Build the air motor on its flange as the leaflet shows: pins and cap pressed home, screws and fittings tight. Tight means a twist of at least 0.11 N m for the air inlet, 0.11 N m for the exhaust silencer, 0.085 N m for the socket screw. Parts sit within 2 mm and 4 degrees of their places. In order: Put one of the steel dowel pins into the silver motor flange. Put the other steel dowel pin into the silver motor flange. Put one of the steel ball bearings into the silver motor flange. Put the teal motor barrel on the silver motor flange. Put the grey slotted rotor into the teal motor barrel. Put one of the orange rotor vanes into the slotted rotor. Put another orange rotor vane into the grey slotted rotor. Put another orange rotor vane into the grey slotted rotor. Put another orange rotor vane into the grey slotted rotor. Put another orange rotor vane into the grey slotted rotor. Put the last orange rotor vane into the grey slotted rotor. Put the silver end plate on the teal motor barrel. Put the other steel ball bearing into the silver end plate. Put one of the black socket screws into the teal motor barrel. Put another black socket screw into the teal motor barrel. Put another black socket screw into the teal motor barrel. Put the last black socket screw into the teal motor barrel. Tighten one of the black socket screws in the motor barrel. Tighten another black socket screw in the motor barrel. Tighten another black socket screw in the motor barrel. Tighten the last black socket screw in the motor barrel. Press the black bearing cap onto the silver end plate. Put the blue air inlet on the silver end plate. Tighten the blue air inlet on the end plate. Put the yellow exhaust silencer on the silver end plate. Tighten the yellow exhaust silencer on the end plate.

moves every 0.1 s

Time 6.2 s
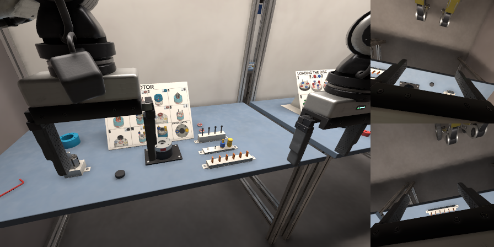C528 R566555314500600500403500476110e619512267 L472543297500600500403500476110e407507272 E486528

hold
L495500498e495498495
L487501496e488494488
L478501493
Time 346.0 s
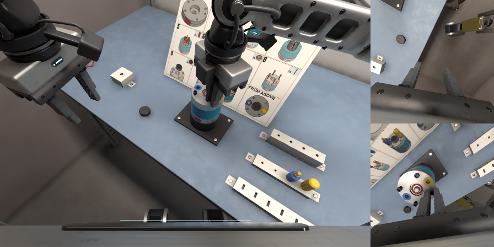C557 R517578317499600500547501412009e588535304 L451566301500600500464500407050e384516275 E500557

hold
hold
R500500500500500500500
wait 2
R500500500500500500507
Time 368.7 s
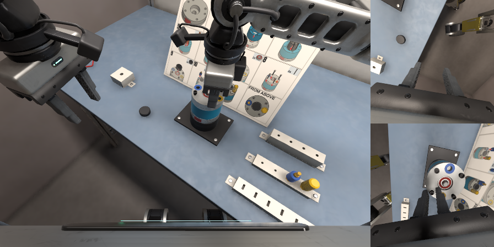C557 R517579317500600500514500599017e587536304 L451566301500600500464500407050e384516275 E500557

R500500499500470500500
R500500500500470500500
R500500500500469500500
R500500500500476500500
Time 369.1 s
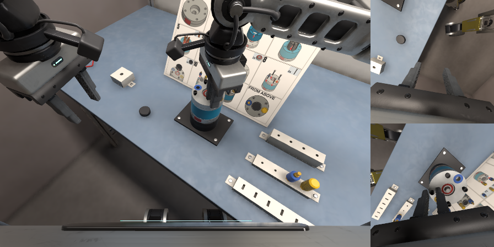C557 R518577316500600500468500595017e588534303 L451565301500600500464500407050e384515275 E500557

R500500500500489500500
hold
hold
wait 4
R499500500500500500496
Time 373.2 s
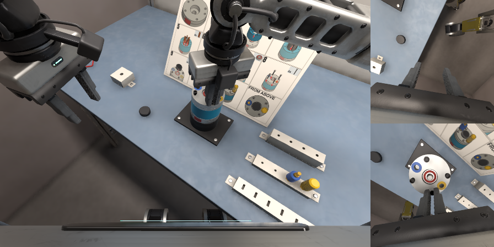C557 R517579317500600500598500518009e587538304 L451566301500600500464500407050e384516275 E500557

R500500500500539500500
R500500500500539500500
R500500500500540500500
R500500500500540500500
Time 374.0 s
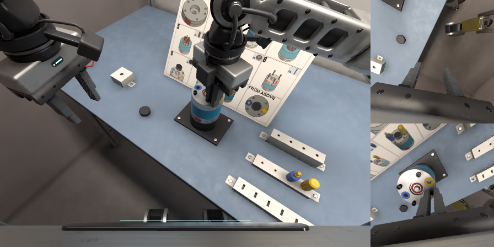C557 R517579317500600500553500415009e586540303 L451566301500600500464500407050e384516275 E500557

R500500500500514500500
hold
hold
R500500500500500500508
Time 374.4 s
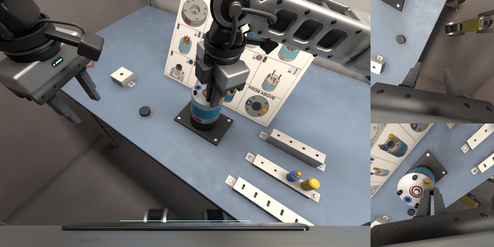C557 R517579317500600500542500409009e586541303 L451566301500600500464500407050e384516275 E500557

hold
hold
hold
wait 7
R500500500500493500500
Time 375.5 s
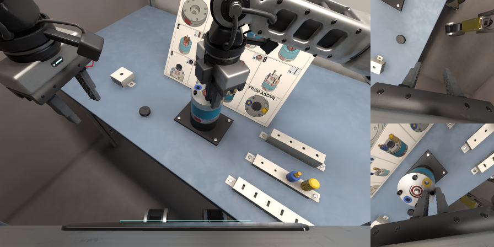C557 R517579317500600500543500410017e586541303 L451566301500600500464500407050e384516275 E500557

R500500500500481500500
R500500500500472500500
R500500500500470500500
R500500500500470500500
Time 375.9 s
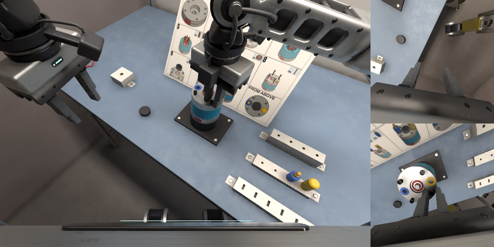C557 R517579317500600500575500434017e586540303 L451566301500600500464500407050e384516275 E500557

R500500500500469500500
R500500500500469500500
R500500500500470500500
R500500500500470500500
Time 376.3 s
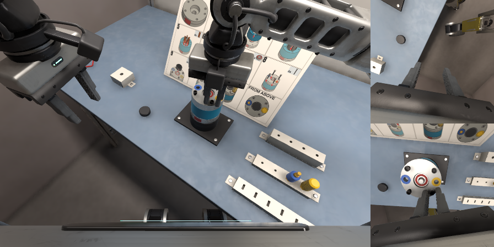C557 R517579317500600500597500475017e587539303 L451566301500600500464500407050e384516275 E500557

R500500500500470500500
R500500500500470500500
R500500500500469500500
R500500500500469500500
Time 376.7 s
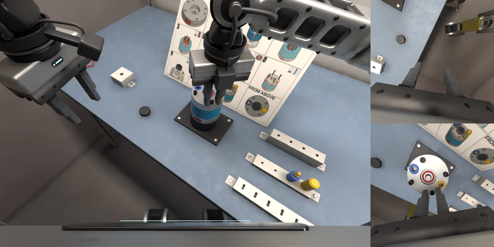C557 R517579317500600500598500522017e587538304 L451566301500600500464500407050e384516275 E500557

R500500500500470500500
R500500500500470500500
R500500500500470500500
R500500500500469500500
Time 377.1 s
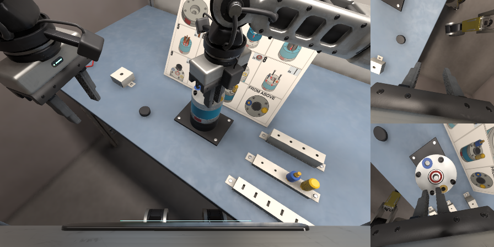C557 R517579317500600500578500563017e587538304 L451566301500600500464500407050e384516275 E500557

R500500500500469500500
R500500500500470500500
R500500500500470501500
R500500500500470501500
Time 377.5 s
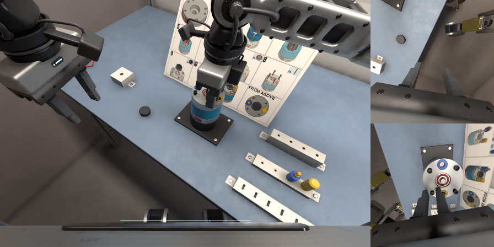C557 R517579316499600500541500591017e587537303 L451566301500600500464500407050e384516275 E500557

R500500500500470500500
R500500500501469500500
R500500500501469500500
R500500500500470500500
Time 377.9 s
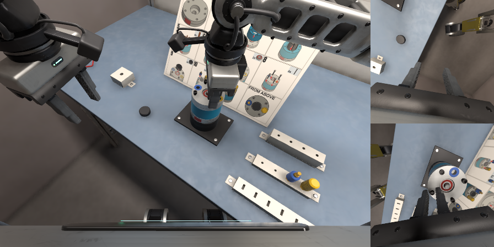C557 R517579316499600501496499600017e588537303 L451566301500600500464500407050e384516275 E500557

R500500500500470500500
R500500500500470500500
R500500500500476500500
hold
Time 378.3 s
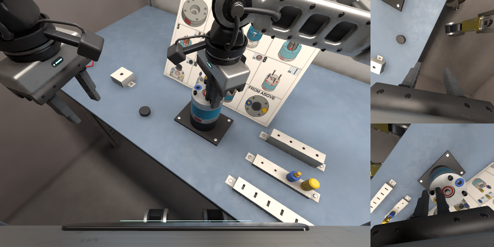C557 R517578316499600500459499591017e588535303 L451565301500600500464500407050e384515275 E500557

R499500501500498500500
hold
R500500500
hold
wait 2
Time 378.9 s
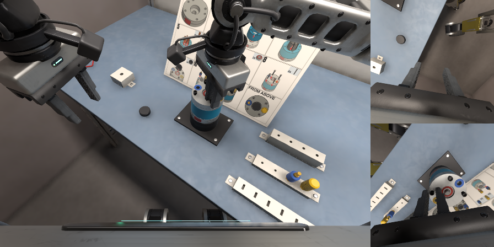C557 R517579317499600500459499591017e588536304 L451566301500600500464500407050e384516275 E500557

R500500500500500500496
hold
R500500500500500500497
hold
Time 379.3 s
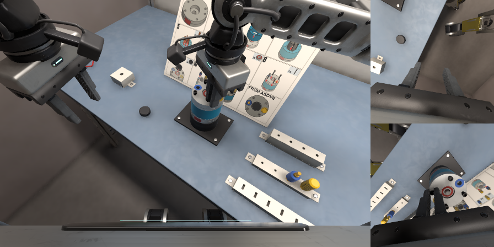C557 R517578316499600500459499591010e588535303 L451565301500600500464500407050e384515275 E500557

R500500500500500500497
hold
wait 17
R500500500500509500500
R500500500500525500500
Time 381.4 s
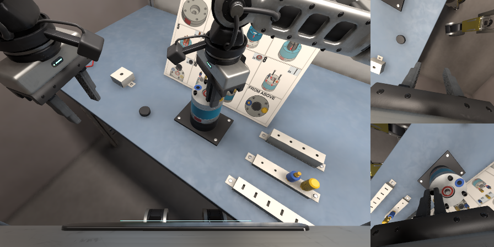C557 R517578316499600500464500593009e588535303 L451565301500600500464500407050e384515275 E500557

R500500500500535500500
R500500500500539500500
R500500500500539500500
R500500500500539500500
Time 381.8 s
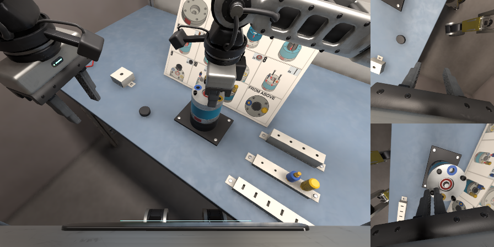C557 R517579317499600501519500598009e587537303 L451566301500600500464500407050e384516275 E500557

R500500500500539500500
R500500500500539500500
R500500500500540500500
R500500500500540500500
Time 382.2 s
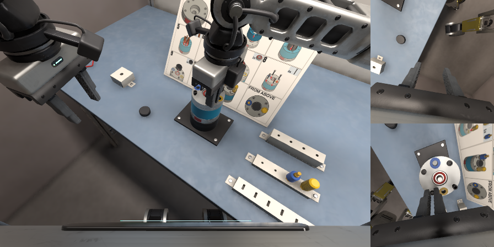C557 R517579317500600501571500570009e587538304 L451566301500600500464500407050e384516275 E500557

R500500500500539500500
R500500500500539500500
R500500500500539501500
R500500500500539501500
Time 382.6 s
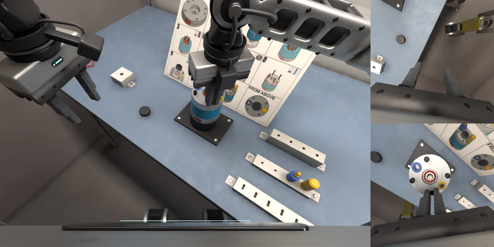C557 R517579317500600501598500518009e587539303 L451566301500600500464500407050e384516275 E500557

R500500500500539500500
R500500500499539500500
R500500500499540500500
R500500500500540500500
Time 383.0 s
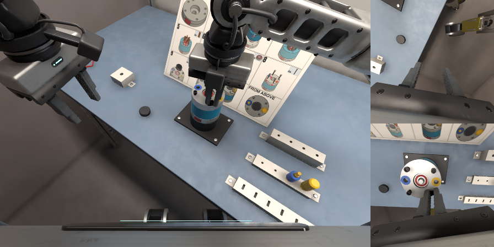C557 R517579317500600500591500460009e586540303 L451566301500600500464500407050e384516275 E500557

R500500500500539500500
R500500500500539500500
R500500500500539500500
R500500500500530500500
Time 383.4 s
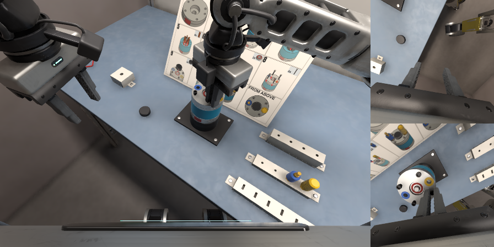C557 R517579317500600500553500415009e586542303 L451566301500600500464500407050e384516275 E500557

R500500500500514500500
R500500500500504500500
hold
hold
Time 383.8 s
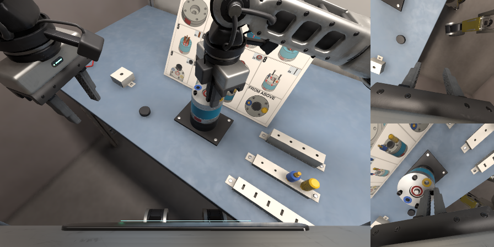C557 R517579317500600500541500409009e586542303 L451566301500600500464500407050e384516275 E500557

R500500500500500500508
hold
hold
hold
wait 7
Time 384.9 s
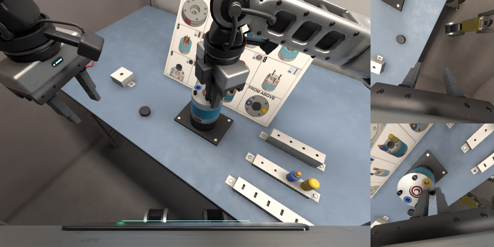C557 R517579317500600500541500409017e586542303 L451566301500600500464500407050e384516275 E500557

R500500500500493500500
R500500500500481500500
R500500500500472500500
R500500500500469500500
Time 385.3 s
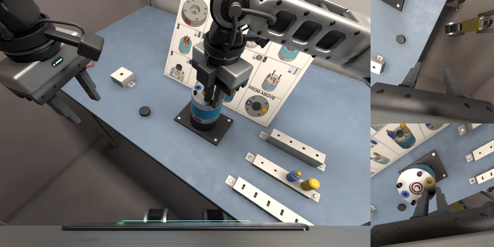C557 R517579317500600500567500426017e586541303 L451566301500600500464500407050e384516275 E500557

R500500500500469500500
R500500500500470500500
R500500500500470500500
R500500500500470500500
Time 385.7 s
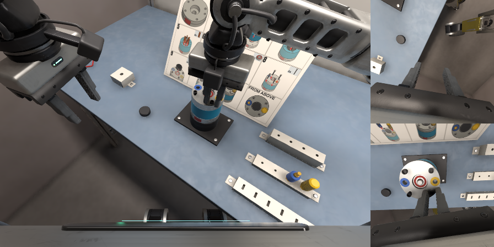C557 R517579317500600500593500464017e586540303 L451566301500600500464500407050e384516275 E500557

R500500500500470500500
R500500500500469500500
R500500500501469500500
R500500500501470500500
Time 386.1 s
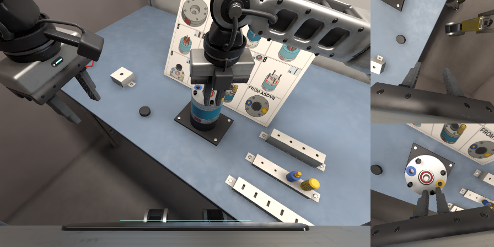C557 R517579316500600501600500510017e587540303 L451566301500600500464500407050e384516275 E500557

R500500501500470500500
R500500501500470500500
R501500500500470500500
R501500500500469500500
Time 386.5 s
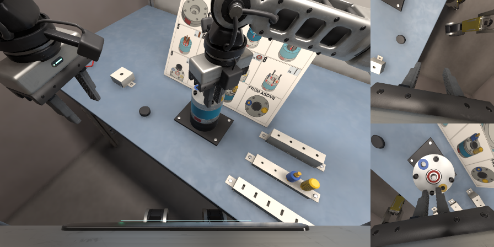C557 R517579317500600501585500553017e587539303 L451566301500600500464500407050e384516275 E500557

R500500500500469500500
R499500500500470500500
R500500500500470500500
R500500500500470500500
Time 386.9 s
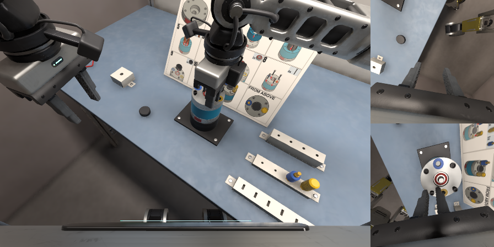C557 R517579317500600501552500585017e587538303 L451566301500600500464500407050e384516275 E500557

R500500500500470500500
R500500500500469500500
R500500500500469500500
R500500500500470500500
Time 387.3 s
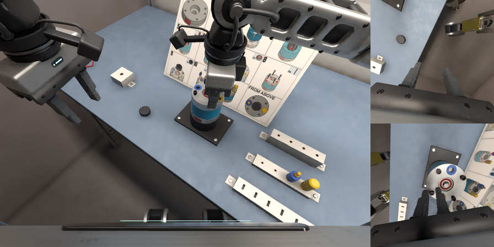C557 R517579317499600500508500600017e587537303 L451566301500600500464500407050e384516275 E500557

R500499500500470500500
R500499500500470500500
R500500500500470500500
R500501500500476500500
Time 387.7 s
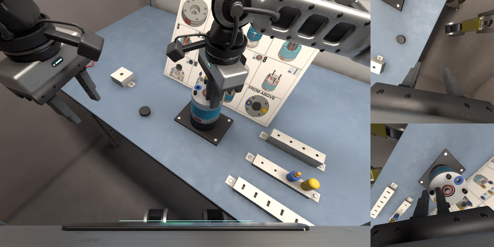C557 R517579317499600500464500593017e587537303 L451566301500600500464500407050e384516275 E500557

hold
R500500500500498500500
hold
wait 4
R500500499500500500496
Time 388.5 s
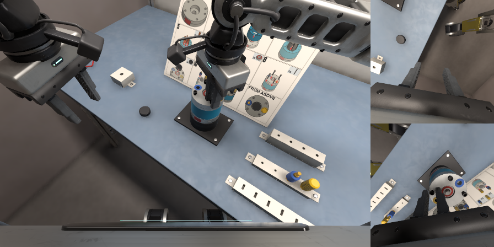C557 R517579317499600500459500591017e588537303 L451566301500600500464500407050e384516275 E500557

hold
R500500500500500500497
hold
R500500500500500500497
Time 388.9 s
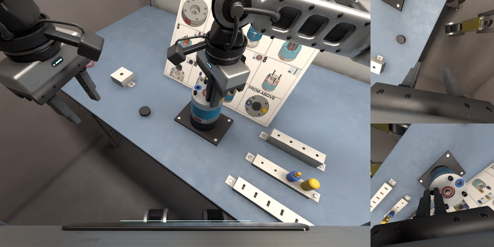C557 R517579316499600500459500591010e588537303 L451566301500600500464500407050e384516275 E500557

hold
hold
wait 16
R500500500500508500500
R500500500500524500500
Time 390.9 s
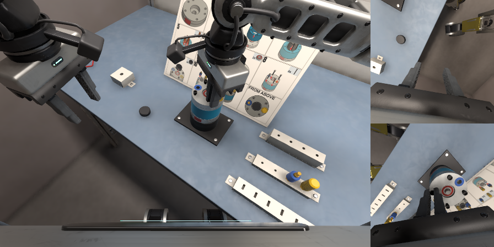C557 R517579316499600500468500595009e588537303 L451566301500600500464500407050e384516275 E500557

R500500500500536500500
R500500500500539500500
R500500500500539500500
R500500500500540500500
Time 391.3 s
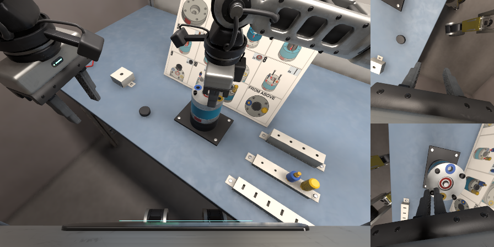C557 R517579317499600501526500596009e587538303 L451566301500600500464500407050e384516275 E500557

R500500500500540500500
R500500500500539500500
R500500500500539500500
R500500500500539500500
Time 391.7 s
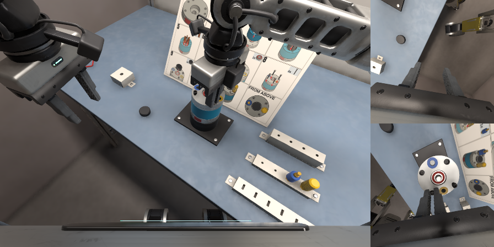C557 R517579317500600501576500565009e587538303 L451566301500600500464500407050e384516275 E500557

R500500500500539500500
R500500500500539500500
R500500500500539501500
R500500500500540501500
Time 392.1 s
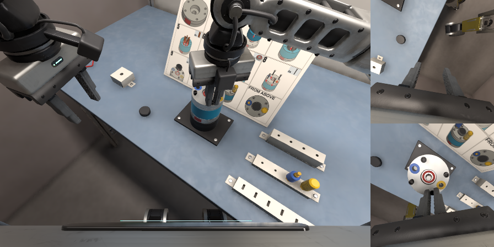C557 R517579317500600501599500511009e587540303 L451566301500600500464500407050e384516275 E500557

R500500500500540500500
R500500500499539500500
R500500500499539500500
R500500500500539500500
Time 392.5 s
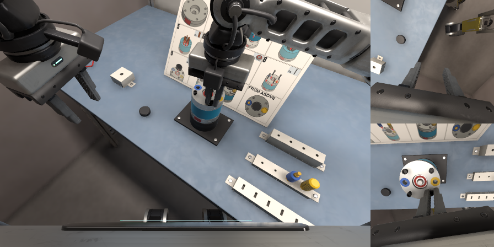C557 R518578316500600500588500452009e586540303 L451565301500600500464500407050e384515275 E500557

R500500500500539500500
R500500500500539500500
R500500500500539500500
R500500500500531500500
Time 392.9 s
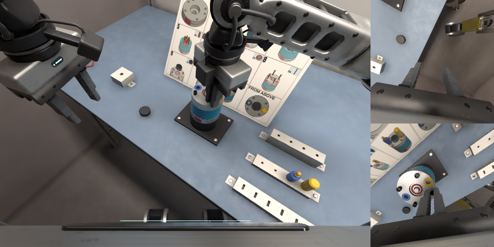C557 R517579317500600500548500412009e586542303 L451566301500600500464500407050e384516275 E500557

R500500500500515500500
hold
hold
R500500500500500500508
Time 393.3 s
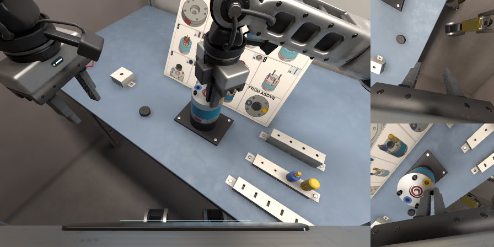C557 R517579317500600500541500409009e586543303 L451566301500600500464500407050e384516275 E500557

hold
hold
hold
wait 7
R500500500500493500500
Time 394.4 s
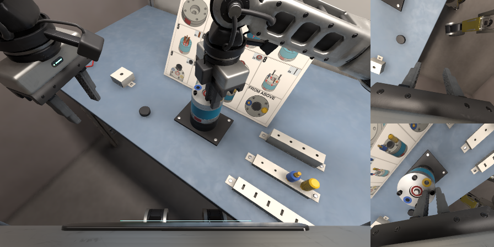C557 R517579317500600500542500409017e586543303 L451566301500600500464500407050e384516275 E500557

R500500500500481500500
R500500500500472500500
R500500500500470500500
R500500500500470500500
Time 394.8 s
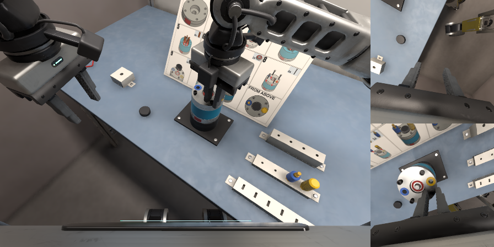C557 R517579317500600500575500433017e586542303 L451566301500600500464500407050e384516275 E500557

R500500500500469500500
R500500500500469500500
R500500500500470500500
R500500500500470500500
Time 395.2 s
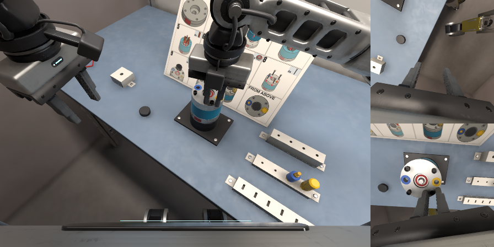C557 R517579317500600500597500474017e586541303 L451566301500600500464500407050e384516275 E500557

R500500500500470500500
R500500500500469500500
R500500500500469500500
R500500500500470500500
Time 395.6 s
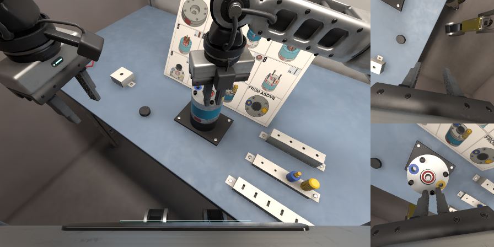C557 R517579317500600500598500521017e586540303 L451566301500600500464500407050e384516275 E500557

R500500500500470500500
R500500500501470500500
R500500500501470500500
R501500500500469500500
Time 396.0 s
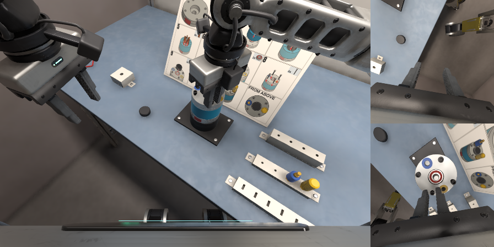C557 R517579316500600501578500562017e587539303 L451566301500600500464500407050e384516275 E500557

R501500500500469500500
R500500501500470500500
R499500501500470500500
R499500500500470500500
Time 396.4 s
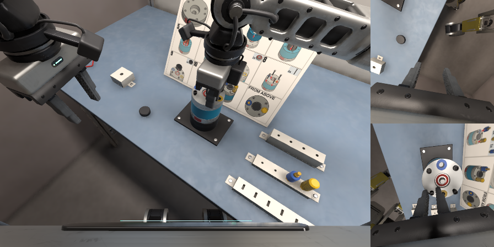C557 R517579317500600501542500591017e587538303 L451566301500600500464500407050e384516275 E500557

R500500500500470500500
R500500500500469500500
R500500500500469500500
R500500499500470500500
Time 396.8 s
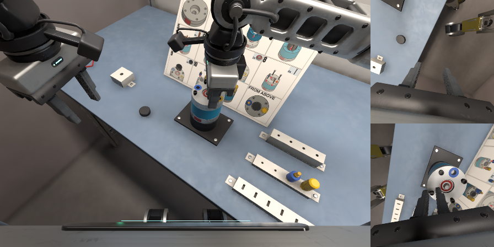C557 R517579317499600500497499600017e587538303 L451566301500600500464500407050e384516275 E500557

R500500499500470500500
R500500500500470500500
R501500500500476500500
hold
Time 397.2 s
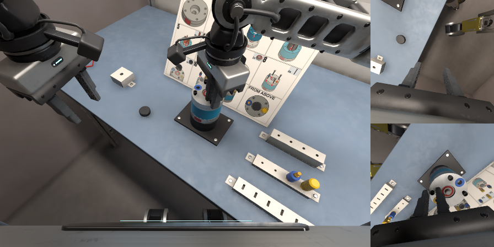C557 R517579316499600500459499591017e588537303 L451566301500600500464500407050e384516275 E500557

R500500500
R499500500500500500500
hold
hold
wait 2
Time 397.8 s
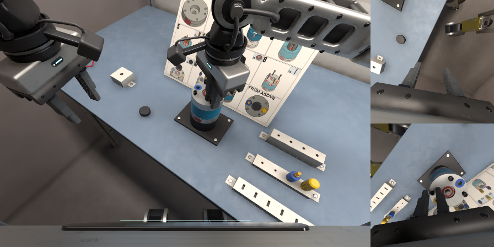C557 R517579316499600500459499591017e588537303 L451566301500600500464500407050e384516275 E500557

R500500500500500500496
hold
R500500500500500500497
hold
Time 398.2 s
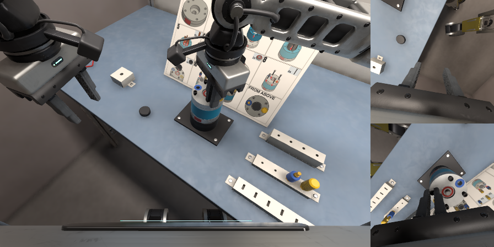C557 R517579316499600500459499591010e587537303 L451566301500600500464500407050e384516275 E500557

R500500500500500500497
hold
hold
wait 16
R500500500500509500500
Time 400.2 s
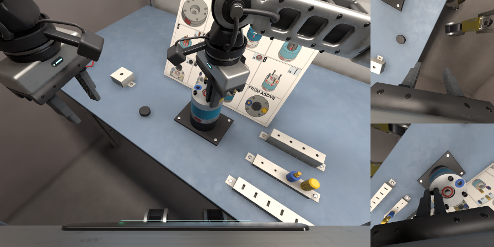C557 R517579316499600500459499591009e588537303 L451566301500600500464500407050e384516275 E500557

R500500500500525500500
R500500500500536500500
R500500500500539500500
R500500500499539500500
